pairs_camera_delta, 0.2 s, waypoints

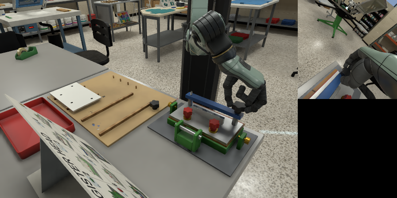R 288 17 624, 3 85 53, 90 20 -38, 32, tips 21 29 149, 31 79 150, 8 81 150, -14 52 67. Base. Camera 1399, -3 -84 -54

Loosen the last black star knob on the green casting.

position x=+0 y=+1 z=+0 rotation rx=+0.2 ry=+3.9 rz=+2.4 grip=+8 thumb thumb_x=-1 thumb_y=-4 thumb_z=+0 index index_x=+0 index_y=+7 index_z=+0 middle middle_x=+0 middle_y=+5 middle_z=+0 ring ring_x=+0 ring_y=+0 ring_z=+1 | base forward=+0 left=+0 turn_left=+0.0
